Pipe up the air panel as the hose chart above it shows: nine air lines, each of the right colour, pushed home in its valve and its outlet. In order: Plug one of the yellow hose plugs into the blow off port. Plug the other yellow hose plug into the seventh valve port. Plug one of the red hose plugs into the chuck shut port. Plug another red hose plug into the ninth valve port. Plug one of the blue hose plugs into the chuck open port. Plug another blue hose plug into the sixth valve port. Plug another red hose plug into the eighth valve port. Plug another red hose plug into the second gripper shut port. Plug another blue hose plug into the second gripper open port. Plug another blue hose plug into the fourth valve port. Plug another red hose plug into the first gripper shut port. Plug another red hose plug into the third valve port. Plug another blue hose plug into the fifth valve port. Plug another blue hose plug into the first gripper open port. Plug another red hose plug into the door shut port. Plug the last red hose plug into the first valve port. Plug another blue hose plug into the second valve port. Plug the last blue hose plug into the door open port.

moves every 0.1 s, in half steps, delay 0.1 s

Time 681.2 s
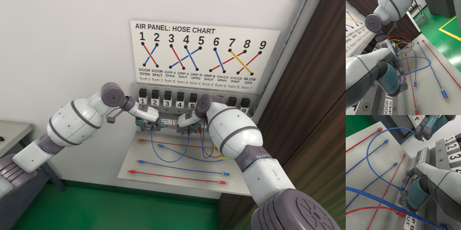C539 R528651402523592531404517523000t526544634i532570636m509555578e561592274 L481636385513598518401513499000t525455633i527428636m508444578e364633322

R495500509512496499500
R495490511514496498500
R495486511514496498500
R495484511510498499500
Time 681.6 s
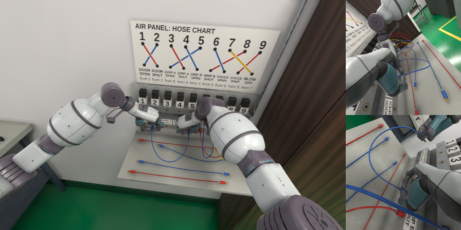C539 R528652403524589538404516522000t528544634i532570636m509555578e564594272 L481636385512598518401513499000t525455633i527428636m508444578e364633322

R495488511
hold
hold
hold
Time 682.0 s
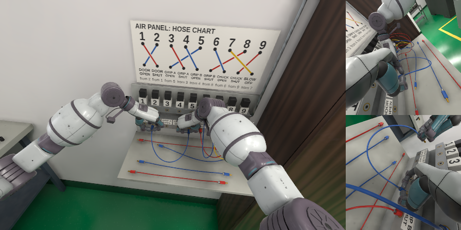C539 R528651403524588541404516522000t528544634i532570636m509555578e565594271 L481635385513598518401513499000t525455633i527428636m508444578e364633322

R497494508
R501498508
R503498508
R503500508
R503500508
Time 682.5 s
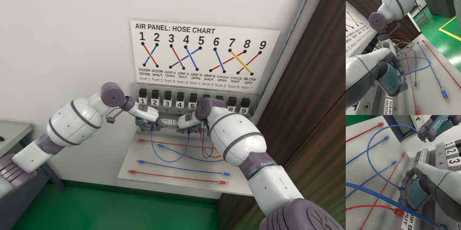C539 R528651403524588541404516522000t527544634i532570636m509555578e565594270 L480635385513598518401513499000t525455633i527428636m508444578e364633322

hold
hold
hold
hold
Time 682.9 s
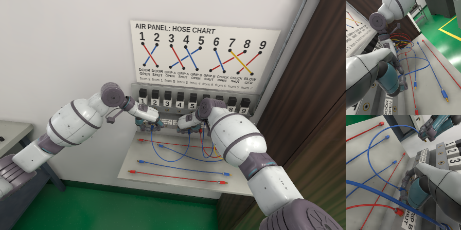C539 R529651403524588541404516522000t526545634i532570636m508555578e565594270 L481636385512598518401513499000t525455633i527428636m508444578e364633322

R499494510
R499492512
R498490514
R496488517
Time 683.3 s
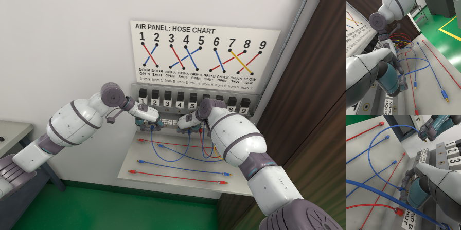C539 R529651403524588542404516521000t526545634i532570636m508555578e565594270 L481636385513598518401513499000t525455633i527428636m508444578e364633322

R496486517
R496484517
hold
hold
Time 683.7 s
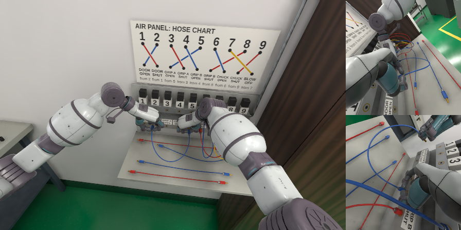C539 R529651403524588542404516521000t527545634i532570636m508555578e565594271 L481635384512598518401513500000t525455633i527428636m508444578e364633322

R498486516
hold
hold
R495488513494504503500t499516491
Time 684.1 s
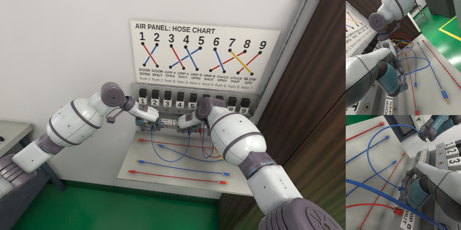C539 R529651404524588542404516521000t528545634i532570636m508555578e565594271 L481635384513598518401513500000t525455633i527428636m508444578e364633322

R494488505488506503500t499514492i498487492
R491492493478508504500t498513493i497489493
R488492481470510505500t499511494 L498502502t500497499
R485492469468510503500i500490494 Lm500500501
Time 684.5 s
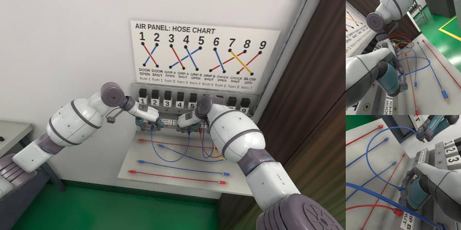C539 R528650403523591535404516522000t525545634i530571637m508555578e563592273 L481635385512598518401513499000t525455633i527428636m508444578e364633322

R480482462474508503500t502509495i502490494e501476510
R476468450484506502500e525478489 L501496494
R477462438492504501500t501509496e543484471 L500494486
R480470424e557496453 L499496476
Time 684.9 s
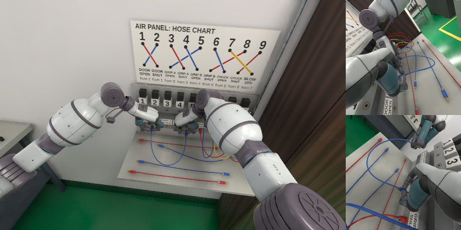C539 R524647395523596518405518524000t525545633i528571636m509555578e563588274 L480636385513598517401513499000t525455633i527428636m508444579e363633322

R484484413t501508496e562504445 L497498468
R490498411498502502500e564510439 L494500464500498500500
R497498416498504502500 L494498466500494500500
R510500430500512504500 L493502471500486500500
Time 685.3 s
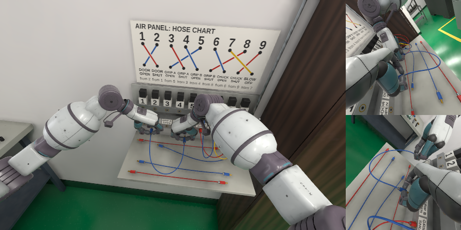C539 R520643378523596517405519525000t524545633i527571636m509555578e575588263 L480636379513598518401513499000t525455634i527428636m508444579e361634320

R527502449503522506500i501491494 L489506477500478500500t500496498i501506496
R541502467503530510500 L486514481498470500500t500495498
R548506477503536510500 L486516483498464500500t500494498i501507496
R553504484505538510500 L486516485500462500500t500493497i501508495
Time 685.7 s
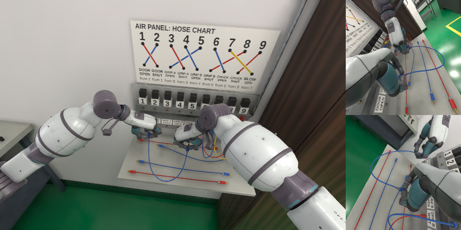C539 R525644367522596516409515538000t524545633i527571636m509555578e585591251 L477637374510598519402513484000t525455633i527428635m508444579e357637316

R553504484507538509500e534502444 L486514485500462500500i502509495m500500499
R555504484507538507500 L484514486500462502500
R555504484507538507500 L484514486500462502500
R553506484507538509500 L484516486500460502500
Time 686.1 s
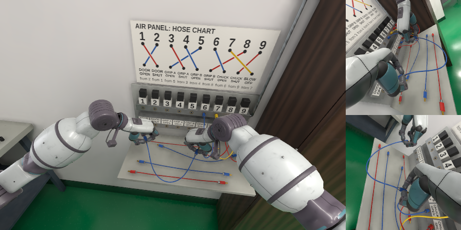C539 R536645363520597514422508562000t524545633i527571636m509555578e592592240 L474641371505598520410513458000t525455633i527429635m508444579e355641310

R553506484507540509500 L485516488500460500500
R553502484507538507500 L485516488500460500500
R553504484507538507500 L485516488500462502500
R553504484507538507500 L485516488498462504500
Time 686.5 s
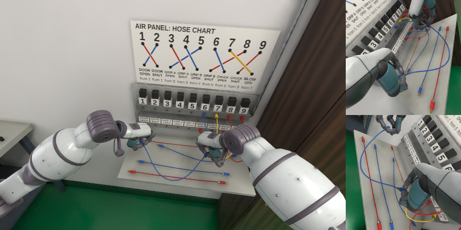C539 R546646360518598512442500582000t524545633i527571636m509555578e597594229 L471644368499598520425513435000t525455633i527429635m508444578e357647305

R553506484507538507500 L487516487498462502500
R553506486507538507500e514508460 L487518487500460502500
R549510489507540507500e510510465 L487520489500460502500
R542514497507540505500 L488526497498460504500
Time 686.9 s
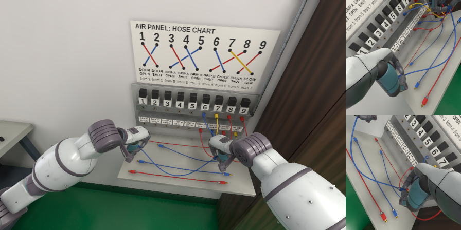C539 R557647357516598512467494594000t524545633i527571636m509555578e600596220 L467647366494598518446512417000t525455633i527429635m508444578e361653301

R535524508504540504500 L491532511498460504500
R525544523502540502500 L495548525500460504500
R516554536500538498500 L498556536500462502500
R509558541500538498500 L501558542500462502500
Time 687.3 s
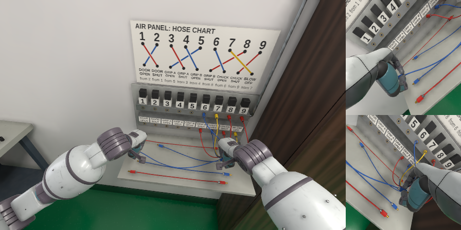C539 R565652358515598511495490599000t524545633i527571636m509555578e598601218 L465654367488598514472510405000t525455633i527429635m508444578e369658298

R508554539502534498500 L500554540500464502500
R505554528502526498500 L501550528500474502500
R504548518500518496500e477524525 L502542518502484502500
R501542508e485516514 L501532508502492502500
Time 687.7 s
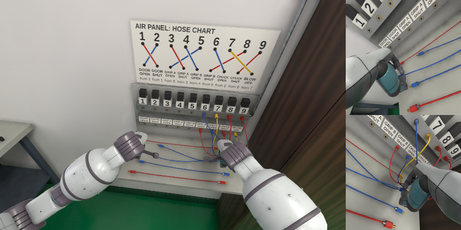C539 R567663365517598507519490598000t524545633i527571636m509555578e592610226 L465665375485598510495509401000t525455633i527429635m508444578e377661295

R500538502e490514505 L500528502i501508496
R498540498500500500500e492516499 L500526500t500496498i501505497
R500538500 L500524500t500497499i500504498
R502528500 L500516500m500500501
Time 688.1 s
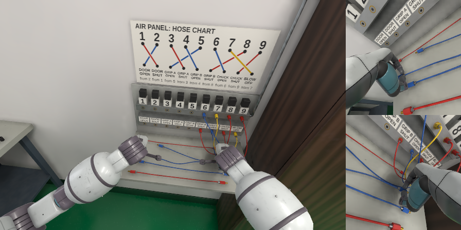C539 R567671366518598506522490597000t524545633i527571636m509555578e589613228 L464672375484598510499510401000t525455633i527429636m508444578e378663293

R502524498 L502512500
hold
hold
hold
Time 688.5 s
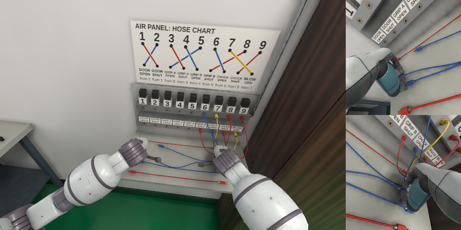C539 R566675366519598507522489597000t524545633i527572636m509555578e588615228 L464674375484598510499510401000t525455634i527428636m508444579e377663292

hold
hold
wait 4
R506508497t501507497i502492496m500500502
R504506500t500500499i500499498m500499507
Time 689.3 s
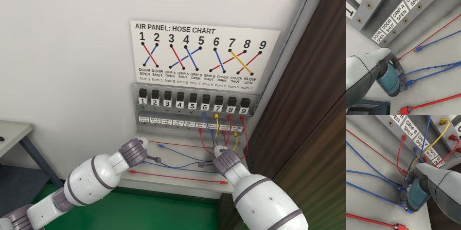C539 R566675366519598507522489597000t524545633i527572636m509555578e588615228 L465674375484598510499510401000t525455634i527428636m508444579e377663292

R502502502t500493501i499507499m500499511
R502498504500502502500t500490502i499509500m500501509
R502492500t500490500i499509500m500501509 L502498500
R499486494t500495499i499506500m500500508
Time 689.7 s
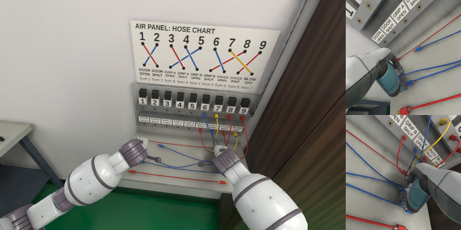C539 R566674367519598507522489597006t524540634i526577635m509555588e588615228 L465674375484598510499510401000t525455634i527428636m508444579e377663292

R500478480t500499499i499504500m500499507
R501476470498500500500
R503478472i500501500
R502484480i500499500
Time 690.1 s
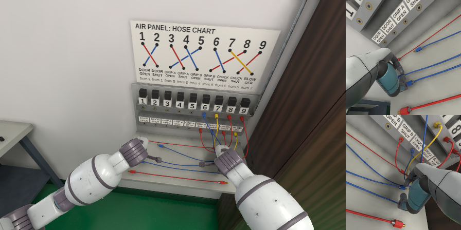C539 R567671363519598507523489597014t524535633i525584635m509554596e590614225 L465674375484598510499510401000t525455634i527428636m508444579e377663292

R501492488m500500499
R500500496i500498500m500500498
hold
Ri500498500m499500498
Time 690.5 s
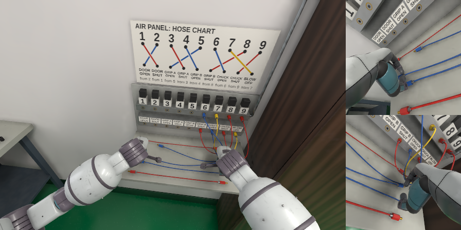C539 R567669360519598507523489597013t524535633i526583635m509554596e592613223 L465674375484598510499510401000t525455634i527428636m508444579e377663292

R500500500m499500498
hold
R499498492 L496502500
R498496482m500500499 L490502501
R497494468e514492476 L480500502
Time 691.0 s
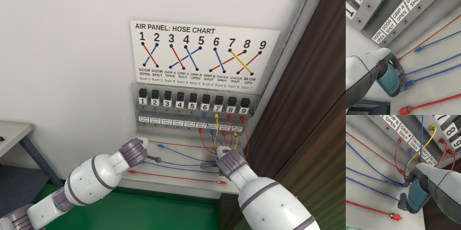C539 R567668360518598507523489597012t524536633i526581635m508554593e592613223 L465674375484598510499510401000t525455634i527428636m508444579e377663292

R495494456m501500499e518490466 L474500501
R494492446m501500500 L468500501
R492492445 L466502502
R481492454 L462500504
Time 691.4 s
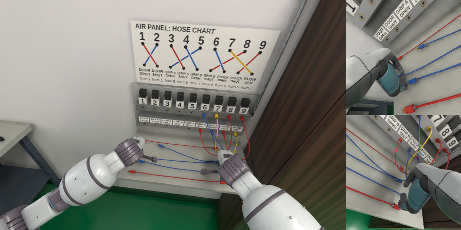C539 R566667352519598507523489597012t524536633i526581635m509554592e595611216 L460674376484598510499510401000t525455634i527428636m508444579e373663291

R470494467498496500500m500500501 L458500503
R454500485498494500500 L454502503
R442502500498492500500 L452500503e453488491
R432506507498492500500 L448502504
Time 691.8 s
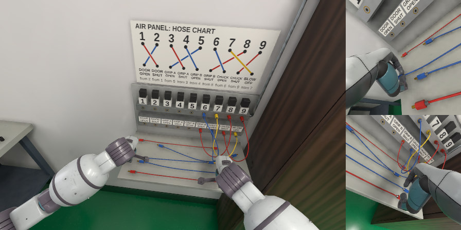C539 R560666345519598507520489597012t524536633i526581635m509554593e596612211 L452674376484598511499511401000t525455634i527428636m508444579e366662289

R433504509500492500500e485510532 L450500505
R435508509500492500500e485510530 L452502503
R443506508500492500500 L458500503
R456502507 L468498501
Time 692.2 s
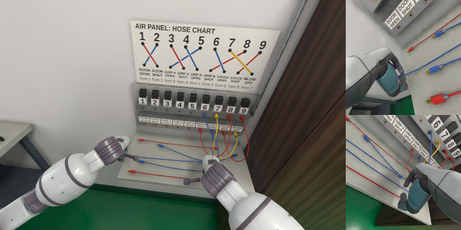C539 R546667346518598508515489598012t524536633i526581635m509554593e593614217 L441674377484598510499510401000t525455634i527428636m508444579e356659287

R472502503498496500500 L480500500
R486502502 L490500501
R498500502500500500500
R500502500
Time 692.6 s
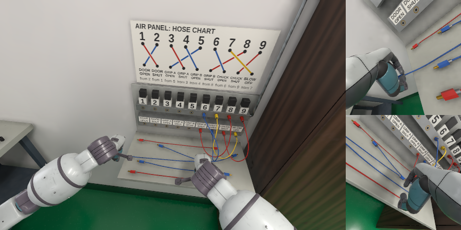C539 R540667347518598508512490599012t524536633i526581635m509554593e591616221 L436674378484598511499510401000t525455634i527428636m508444579e352658286

hold
hold
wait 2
L498502498
hold
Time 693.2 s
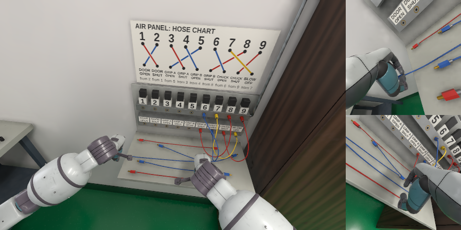C539 R540667347518598508512490599012t524536633i526581635m509554593e591616221 L436674378484598510499510401000t525455634i527428636m508444579e352658286

hold
hold
R497502506 L496500500i501505497
R494502517 L492500501m500500499
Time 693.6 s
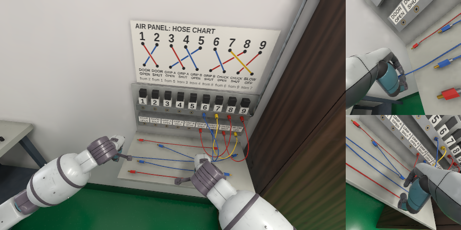C539 R540667347518598508512490599012t524536633i526581635m509554593e591616221 L436674377484598510499510401000t525455634i527428636m508444579e351658285

R489504529500502500500 L484500502
R482504542 L478500504
R479508551500504500500 L472500505
R478506555502504500500e470506554 L468500505
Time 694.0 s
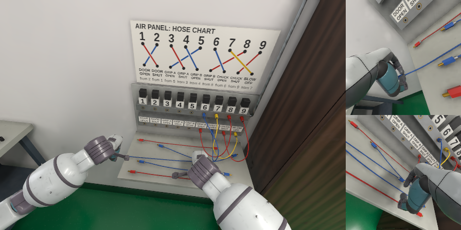C539 R537668354518598507513490599012t524536633i526581635m509554593e588617226 L432674378484598510499510401000t525456634i527428636m508444578e349657284

R480506553502504500500 L470502503
R483506546502504498500 L474500503
R486506534 L480500502
R490504523 L488500501
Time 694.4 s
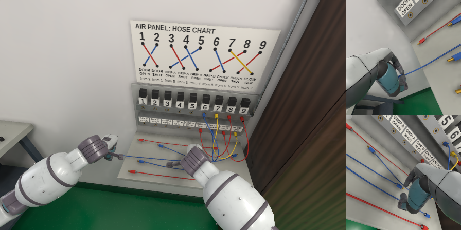C539 R533670364519598507516490598012t524536633i526581635m509554593e582619236 L427674379484598510499510401000t525456634i527428636m508444578e344656283

hold
hold
R500500500 L500500500
hold
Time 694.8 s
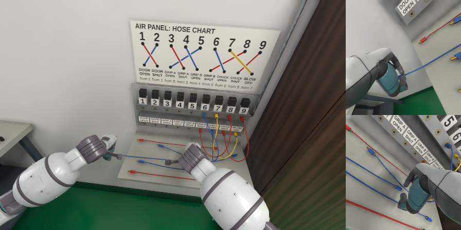C539 R532670366519598507516489598012t524536633i526581635m509554593e580619239 L426674379484598510499510401000t525456634i527428636m508444578e343655282

hold
hold
R497504506498502500500t500503500i501497500
R489510513t500501500i500499500
R482518522496502500500t500504499i500496499m500500498
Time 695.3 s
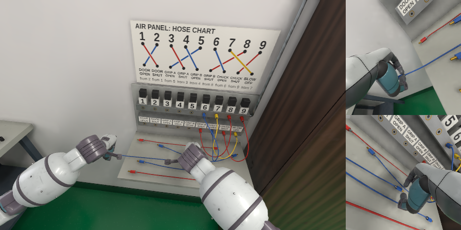C539 R532671367519598507517490598010t524537633i526580635m509554593e579619239 L426674379484598510499510401000t525456634i527429636m508444578e343655282

R481524526494502501500t500501500i500498500m499500500
R484524520t500499500i500499500
R493524511t500503499i500496499m500500498e489504511
R498520502t500501500i500499500m500500501
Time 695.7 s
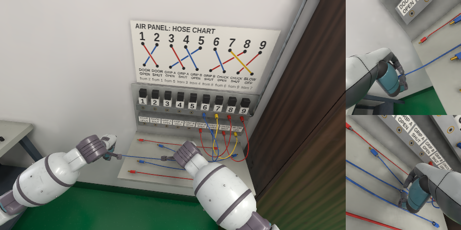C539 R528675372518598503518493598008t524538633i526578635m508554593e574621245 L425675379484598510499510401000t525456634i527429636m508444578e343655282

R502512500i500498500m501500500
R500506500t500505499i501495499m500500498
Rt500499500i500500501m500500501
Rt500500501m500500501
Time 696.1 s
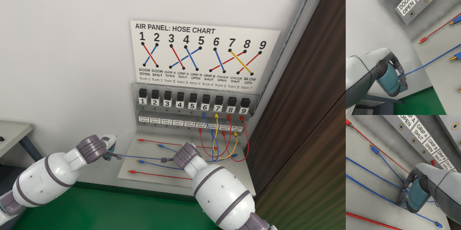C539 R528678372518598504518493598003t524541632i527574634m509554591e574622245 L426674379484598510499510401000t525456634i527429636m508444578e343655282

Ri499503501
Rt500501501i500499501
Rt500505500i501495500
R500502500t500505500
R500504500t500505500i501495500 L500500500
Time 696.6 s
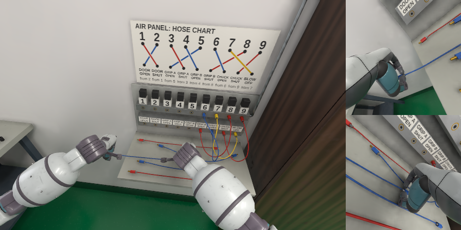C539 R528677372518598504518493598003t524541633i527574636m509554593e574622245 L426674379484598510499510401000t525456634i527429636m508444578e343655282

Rt500501499i500498499
Rt500503498i500497498m500500497
Rm500500496
Rt501504498i501496498
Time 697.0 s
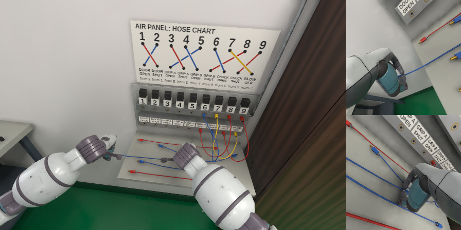C539 R528677372518598504518493598000t524543633i527572635m509554592e574622245 L425675379484598510499510401000t525456634i527429636m508444578e343655282

Rm500500497
hold
R500500500
R500494500
R500486500
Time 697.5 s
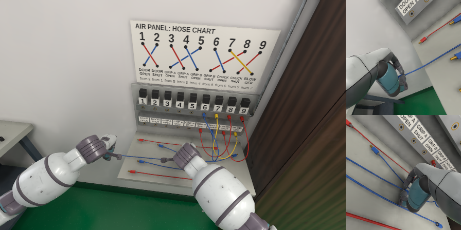C539 R528678372518598504518493598000t524543633i527572635m509554588e574622245 L426674379484598510499510401000t525456634i527429636m508444578e343655282

R502476500m500500498
R502472500t500504499i500496499m500500497
R502482500t500503499m500500496
R500494500m500500496
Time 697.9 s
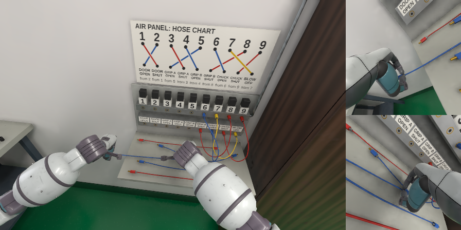C539 R528673372518598504518493598000t525544633i527572635m509554586e575620245 L426674379484598510499510401000t525456634i527429635m508444578e343655282

Rm500500496
Rm500501497
R500500500
R500512500
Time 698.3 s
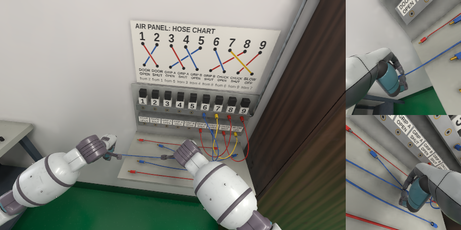C539 R528673372518598504518493598000t524544633i527571636m509555581e575620245 L426674379484598510499510401000t525456634i527429635m508444578e343655282

R500524500
R500528500i501496498m500500499
R500520500
hold
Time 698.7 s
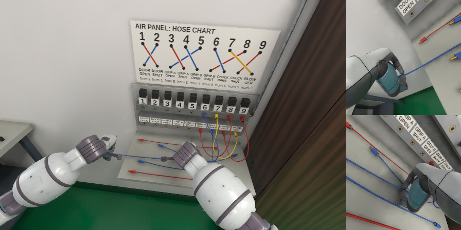C539 R528676372518598504518493598000t524544633i527571636m509555580e574622245 L426675379484598510499510401000t525456634i527429635m508444578e343655282

R500504498
Rm500501499
Rt501504499
Rt500503499
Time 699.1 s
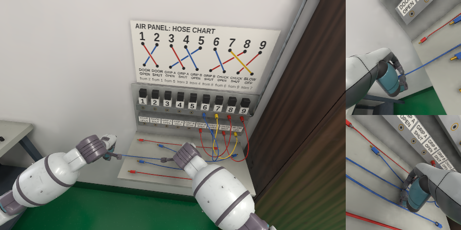C539 R528677372518598504518493598000t524544633i527571636m509556579e574622244 L426674379484598510499510401000t525456634i527429635m508444578e343655282

Rt500501500i500499500m500499500
Rt500499500i500501500m500499501
hold
Rt500498500i500501500
Rt500498500i500501500
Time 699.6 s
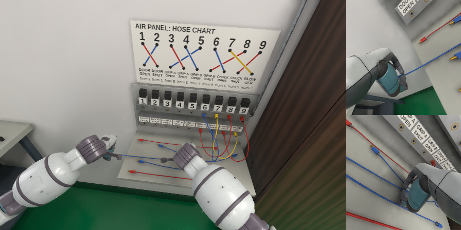C539 R528677372518598504518493598000t524543633i527572635m509555580e574622244 L426675379484598510499510401000t525456634i527429635m508444578e343655282

Rt500496500i499504500
Rt500492500i499509500m500499504
Ri498511500m500500507
R500500502t500496501i499510500m500499509
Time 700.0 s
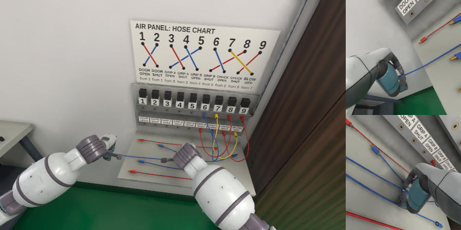C539 R528678371518598504518493598009t524537633i526578635m509555582e574622244 L426674379484598510499510401000t525456634i527429635m508444578e343655282

Ri499504500m500500508
Ri500499500m500500506
R500498498i500497500
R504494496m500500502e508492497
